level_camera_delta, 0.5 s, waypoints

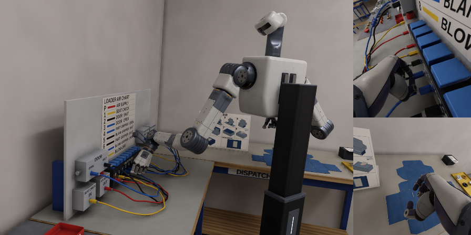R 645 347 1897, -23 93 28, 77 0 64, 19, tips 17 23 106, 17 70 107, 6 44 75, -10 40 66, -21 39 59. L -189 532 1364, -36 93 8, 15 -3 99, 0, tips 17 -41 106, 19 -52 108, 7 -46 63, -10 -43 55, -22 -42 51. Base. Camera 574, 1 16 99, 100 -7 0

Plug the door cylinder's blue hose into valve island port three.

R499500500500500500501t500500500m500500499r500500500l500500500 L489499502500500501500t503483489i504517488m500500500r500500500l500500500 B500500500
